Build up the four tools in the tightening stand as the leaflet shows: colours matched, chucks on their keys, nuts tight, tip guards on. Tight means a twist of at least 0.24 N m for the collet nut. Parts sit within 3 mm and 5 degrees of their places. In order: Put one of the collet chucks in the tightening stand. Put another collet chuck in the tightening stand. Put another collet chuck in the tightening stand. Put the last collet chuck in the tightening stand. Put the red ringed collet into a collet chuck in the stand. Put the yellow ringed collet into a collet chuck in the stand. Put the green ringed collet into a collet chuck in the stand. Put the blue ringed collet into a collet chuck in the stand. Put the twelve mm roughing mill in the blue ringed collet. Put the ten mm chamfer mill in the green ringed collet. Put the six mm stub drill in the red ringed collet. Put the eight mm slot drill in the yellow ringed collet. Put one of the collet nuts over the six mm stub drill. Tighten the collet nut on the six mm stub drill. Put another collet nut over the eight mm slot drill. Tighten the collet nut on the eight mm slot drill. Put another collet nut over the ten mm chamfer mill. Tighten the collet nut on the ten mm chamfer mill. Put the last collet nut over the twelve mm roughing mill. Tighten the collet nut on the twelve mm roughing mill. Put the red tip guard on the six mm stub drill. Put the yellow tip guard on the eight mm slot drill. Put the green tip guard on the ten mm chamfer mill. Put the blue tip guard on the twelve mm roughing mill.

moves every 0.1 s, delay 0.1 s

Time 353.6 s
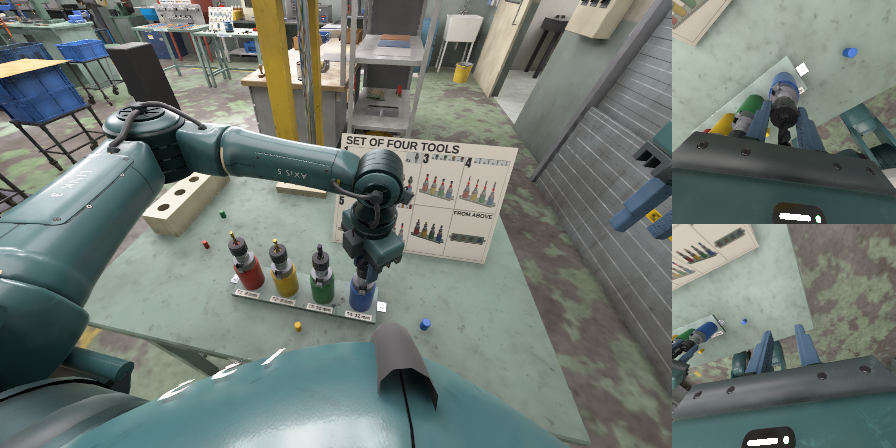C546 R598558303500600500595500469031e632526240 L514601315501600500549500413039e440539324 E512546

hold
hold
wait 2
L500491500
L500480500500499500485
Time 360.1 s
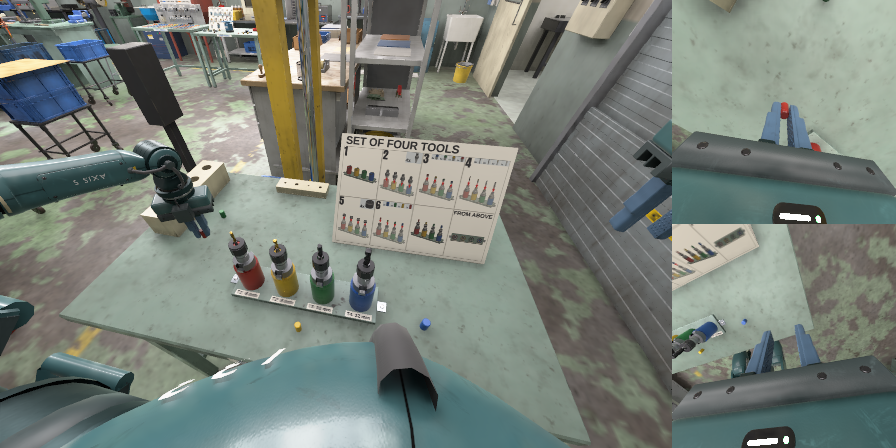C546 R598558303500600500595500469031e632526240 L416611349500600500595500532011e378541286 E512546

L531461479
L532461479
L531461480
L530463480
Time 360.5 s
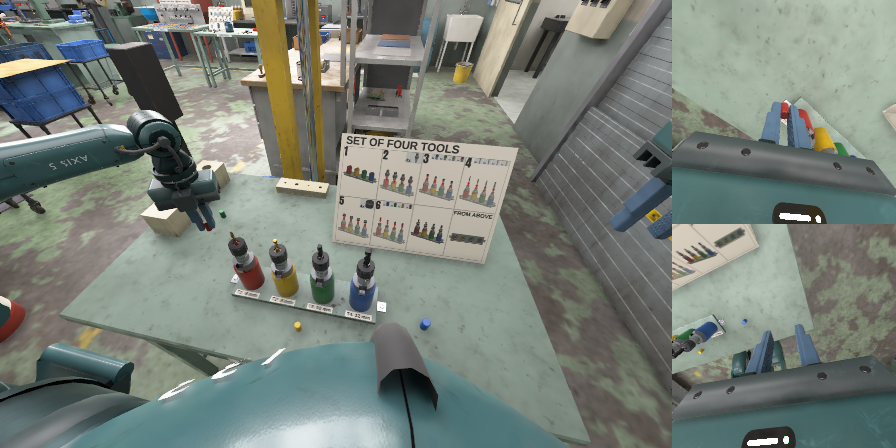C546 R598558303500600499595500469031e632526240 L429595341500600500595500532011e378539286 E512546

L529464480e506487508
L529465481e507488511
L526471482e508490511
L522482484
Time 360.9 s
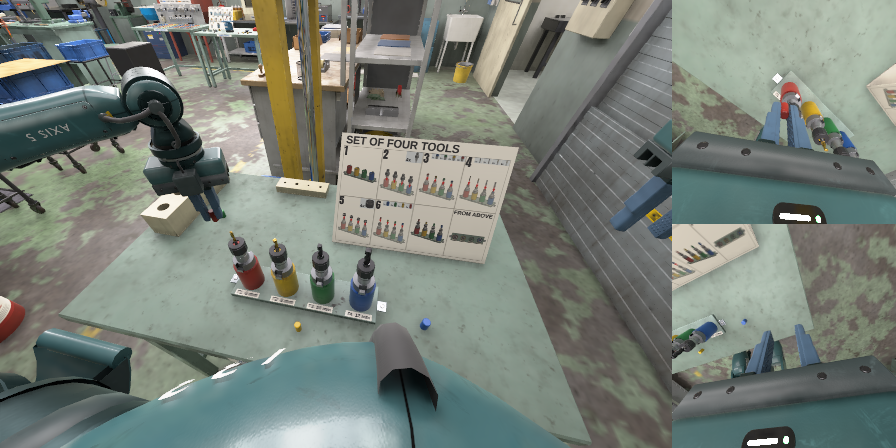C546 R598558303500600500595500469031e632526240 L443579331500600500595500532011e381534290 E512546

L516494489
L511504494
L505508496
L501507498
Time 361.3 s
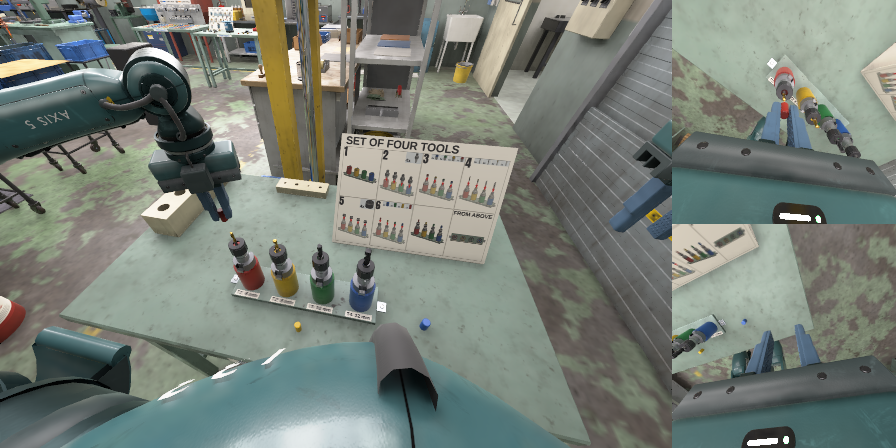C546 R598558303500600499595500469031e632526240 L448578328500600500595500532011e383533292 E512546

hold
L500502500
hold
hold
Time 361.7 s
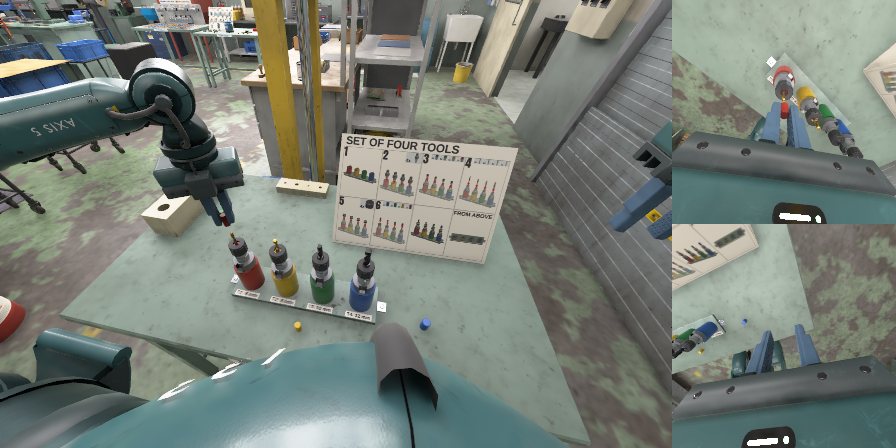C546 R598558303500600500595500469031e632526240 L448579328500600500595500532011e383534292 E512546

hold
L500501500
L500503500500501500500
L500504500
L500505500
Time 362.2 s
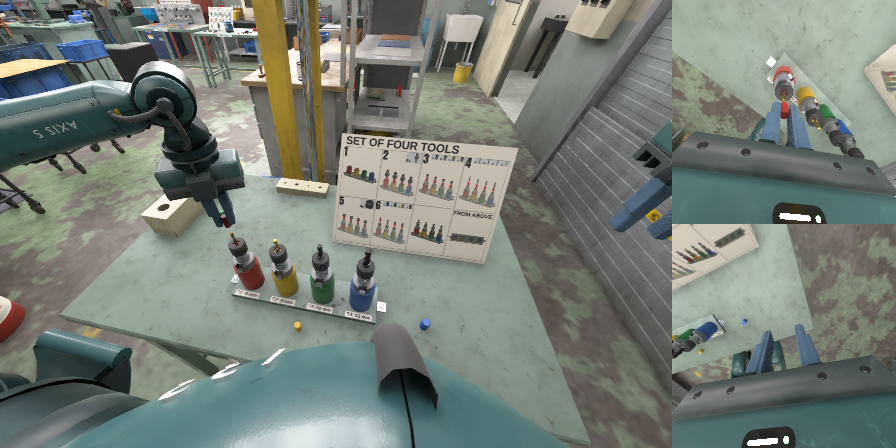C546 R598558303500600500595500469031e632526240 L448580328500600500595500531011e383534292 E512546

L500506500
L500506500
L500506499
L500506499
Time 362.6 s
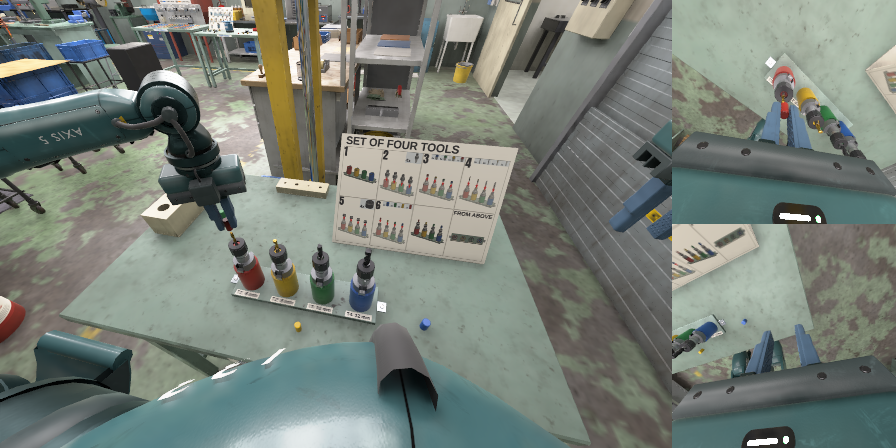C546 R598558303500600499595500469031e632526240 L448583328500600500595500531011e382535292 E512546

L499506500
L499506500
L500506500
L500505500
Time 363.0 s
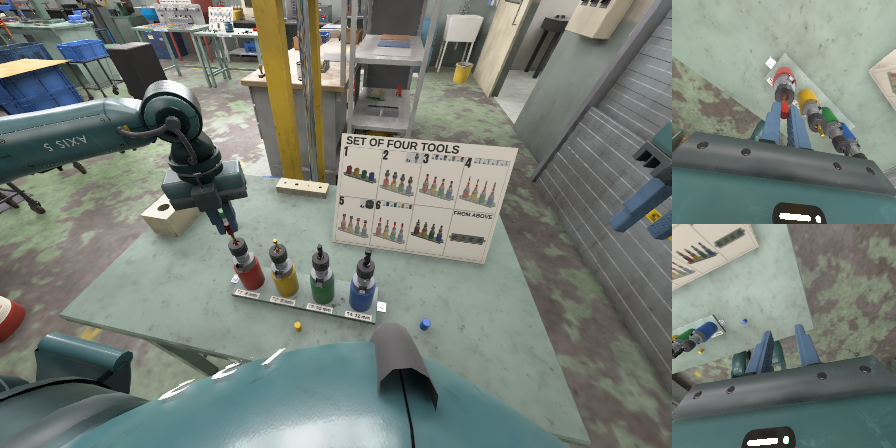C546 R598558303500600500595500469031e632526240 L448585328500600500595500531011e382536292 E512546

L500505500
L500506500
L500506500
L500506500
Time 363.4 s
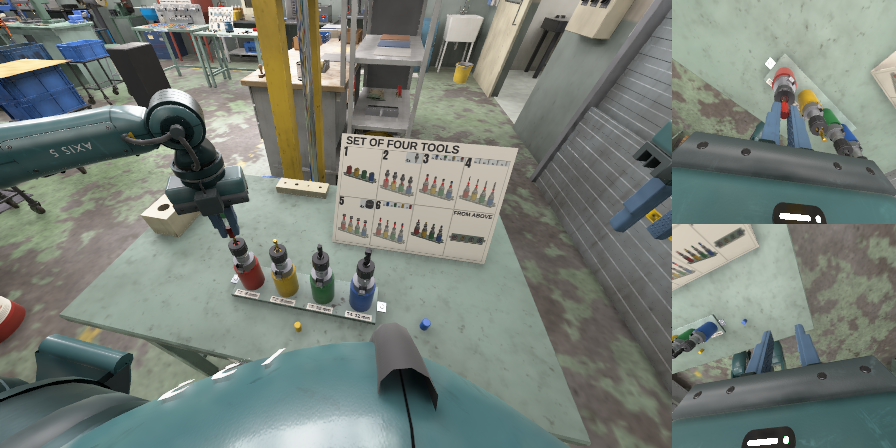C546 R598558303500600499595500469031e632526240 L448588328500600500595500531011e382536292 E512546

L500506500
L500505500
L500505500
hold
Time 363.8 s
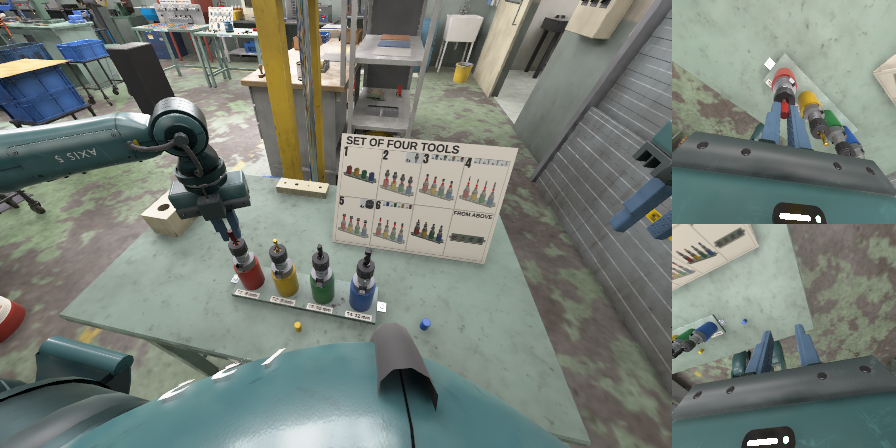C546 R598558303500600500595500469031e632526240 L448590328500600500595500531011e382537292 E512546

hold
L500500500
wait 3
L500500500500500500514
L500500500500500500511
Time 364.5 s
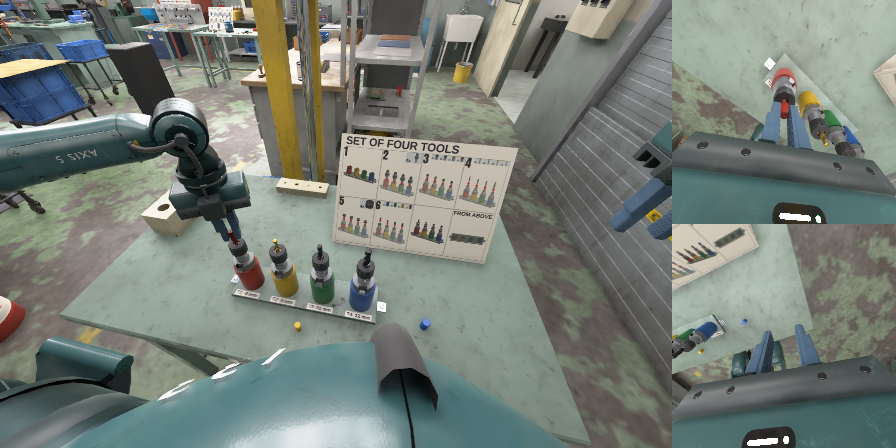C546 R598558303500600499595500469031e632526240 L448590328500600500595500531011e382537292 E512546

hold
hold
hold
hold
L500493500
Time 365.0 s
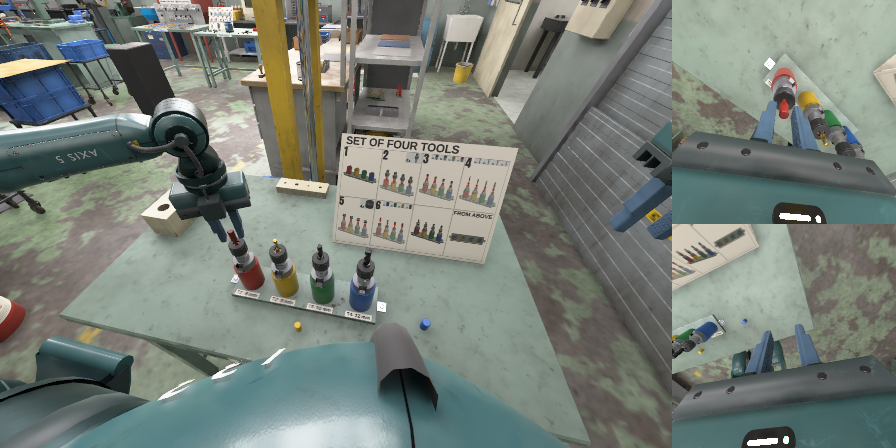C546 R598558303500600500595500469031e632526240 L448590328500600500595500531022e382537292 E512546

L501485499500500500509
L509481492500504500500
L520484483500508500500
L529499473500510500500
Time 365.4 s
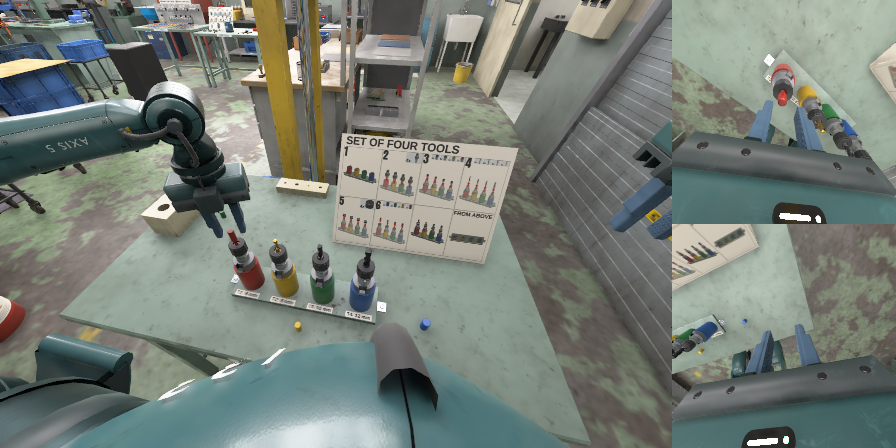C546 R598558303500600500595500469031e632526240 L453583323500600500597500524031e384535294 E512546

L535514467500511500500
L538524466500512500500
L539528466499512500500e528506529
L535533468499512499500e530510527
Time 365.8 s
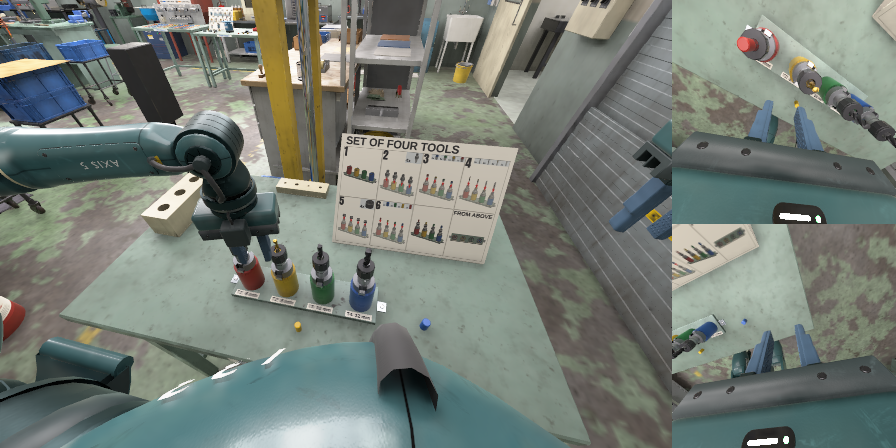C546 R598559303500600499595500469031e632526240 L470594308499600500600501507031e393538304 E512546

L529538472500512499500e528516522
L522544478500512499500e525523517
L516546485500512499500
L510543492500510500500
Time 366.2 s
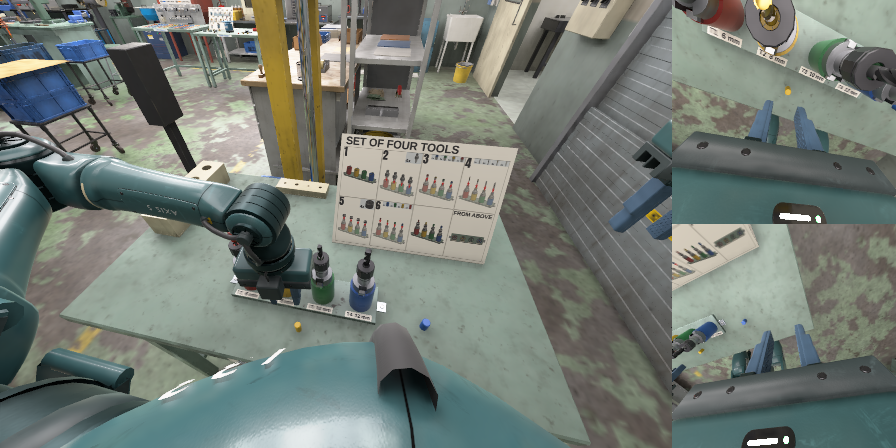C546 R598558303500600500595500469031e632526240 L478610300500600500600500491031e404546312 E512546

L505536496500508500500
L502528498500506500500
L501521499500505499500
L500514500
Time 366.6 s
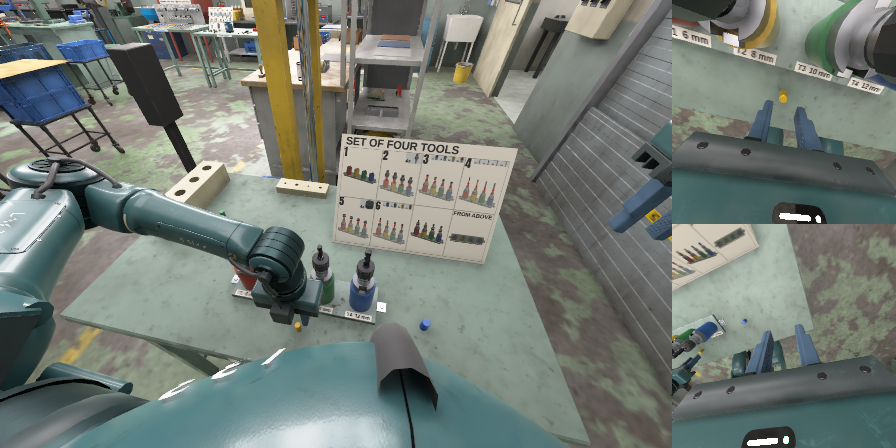C546 R598558303500600499595500469031e632526240 L479624299500600500598500480031e407553313 E512546

L499508500501502500500
L499504500
L500501500500500500500
hold
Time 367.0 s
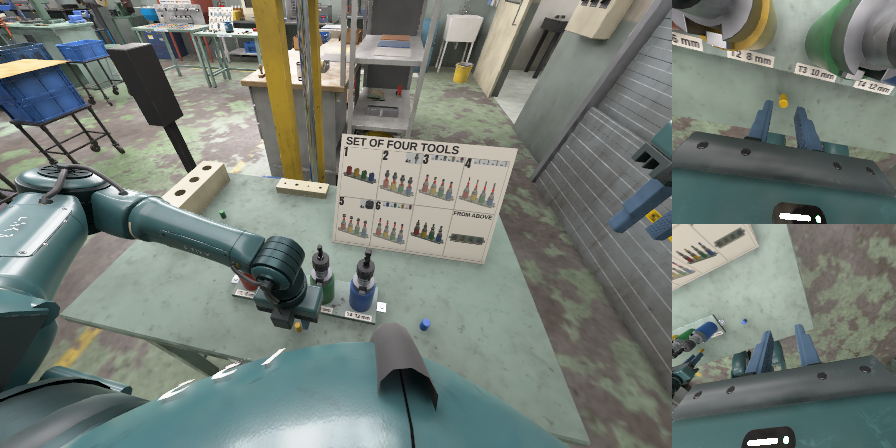C546 R598558303500600499595500469031e632526240 L479625299500600500598500479031e408554313 E512546

hold
hold
L499506501
L499513502
L499515501
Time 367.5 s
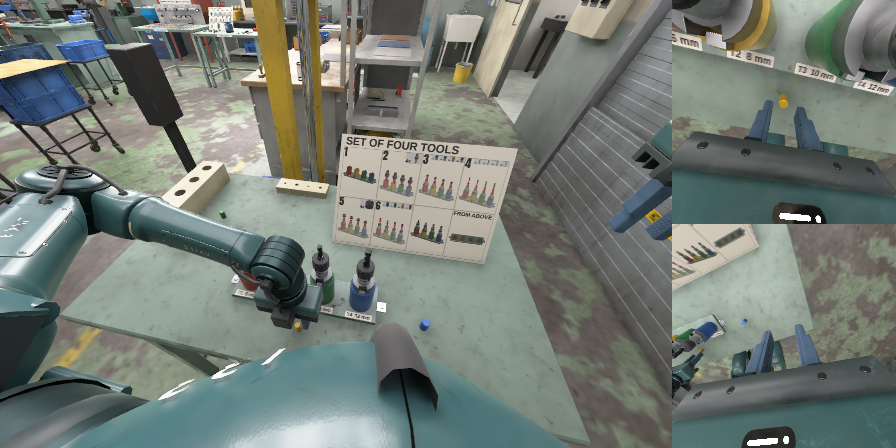C546 R598558303500600500595500469031e632526240 L479627300500600500598500480031e407556312 E512546

L500514499
L500510499
L500507500
hold
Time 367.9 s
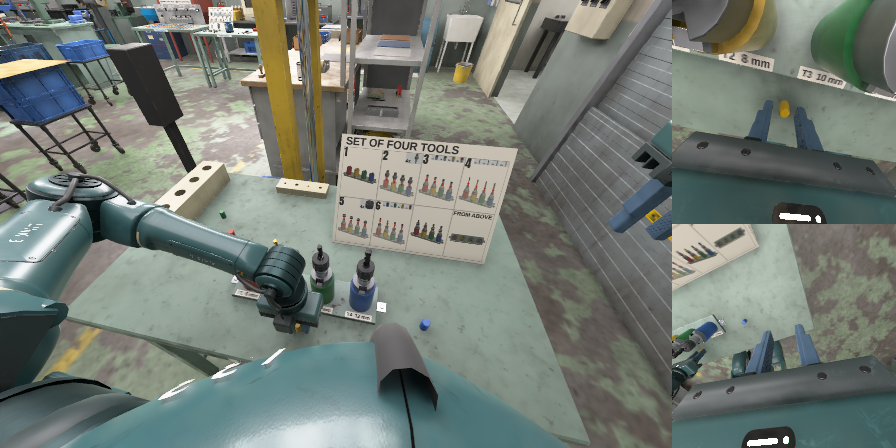C546 R598558303500600500595500469031e632526240 L479633300500600500598500480031e408558312 E512546

hold
L500500500500500500475
hold
hold
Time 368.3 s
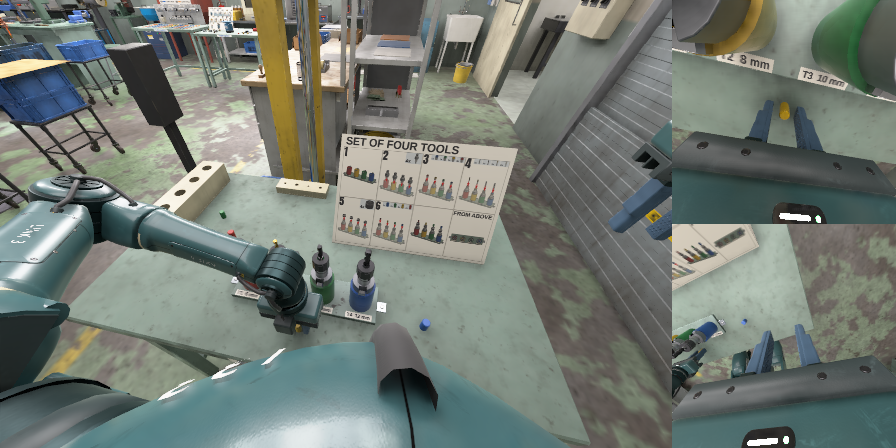C546 R598558303500600500595500469031e632526240 L479633300500600500598500480021e408558312 E512546

hold
hold
hold
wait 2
L500492500
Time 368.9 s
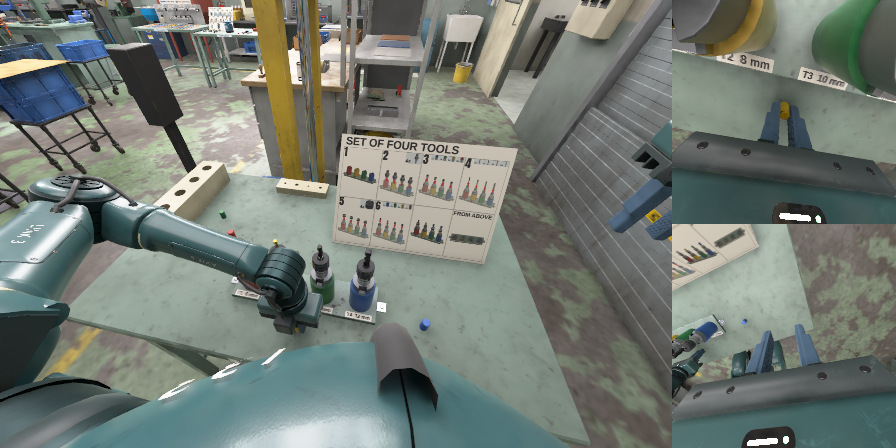C546 R598558303500600499595500469031e632526240 L479633300500600500598500480012e408558312 E512546

L500483501
L499473502
L498465503
L497457506e493473501
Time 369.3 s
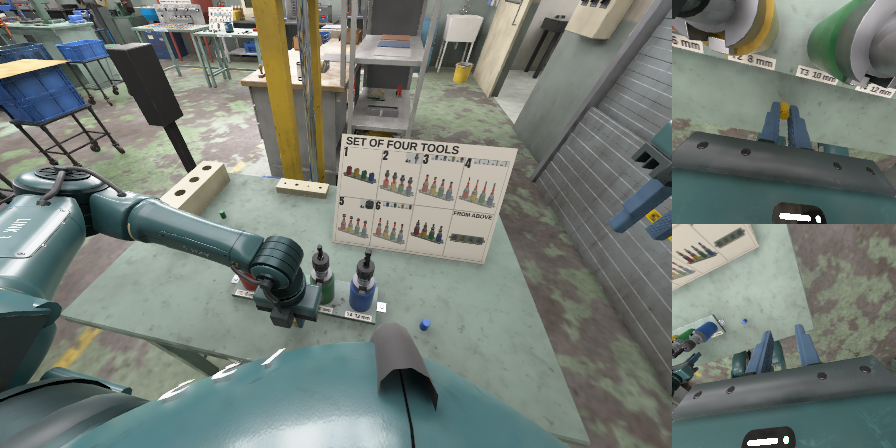C546 R598558303500600499595500469031e632526240 L478622300500600500598500480012e406553312 E512546

L495453509
L494452514
L494453518
L493454522
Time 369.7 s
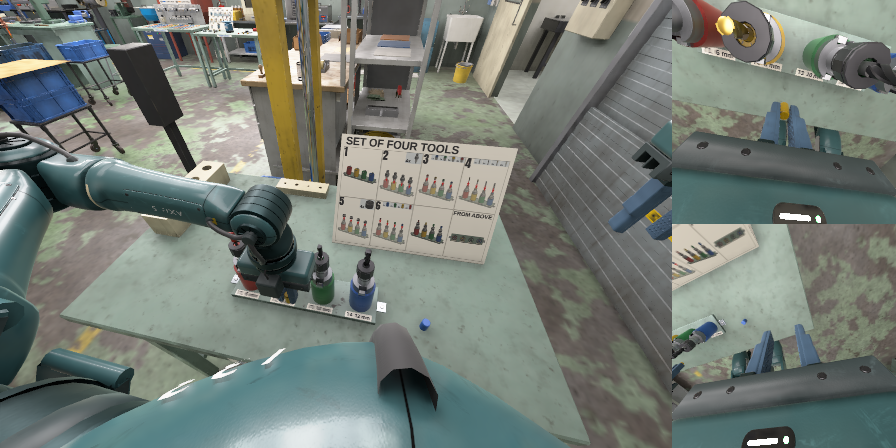C546 R598558303500600499595500469031e632526240 L476599307500600500598500480012e402541311 E512546

L492455525
L492459527
L492464526
L493471522
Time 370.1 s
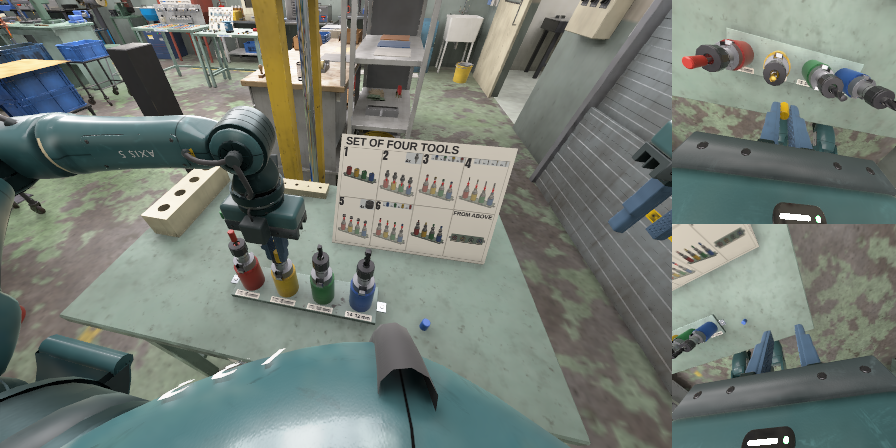C546 R598558303500600500595500469031e632526240 L473584317500600500598500480012e398533308 E512546

L493478519
L494491515
L496503511
L497508506e499500499
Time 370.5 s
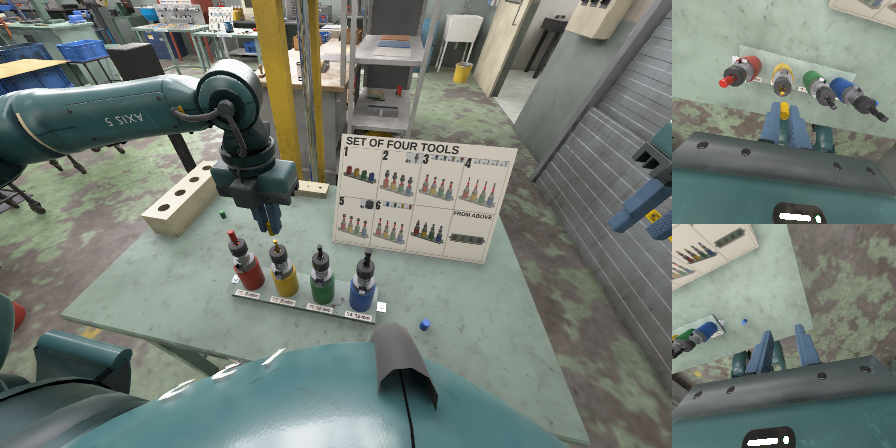C546 R598558303500600500595500469031e632526240 L470580323500600500598500480012e397532307 E512546

L499506502
hold
hold
hold
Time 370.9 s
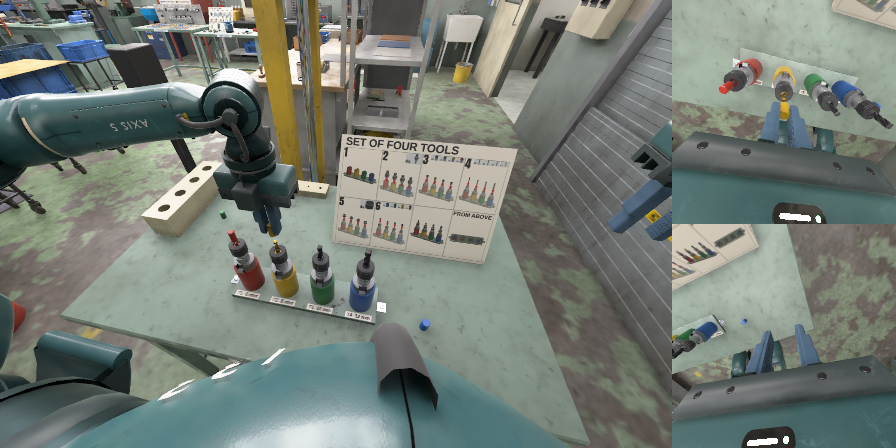C546 R598559303500600499595500469031e632526240 L470581324500600500598500480012e397532307 E512546

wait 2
L500501501
L500503501499500500500
L500505501
L500505500
L500505500
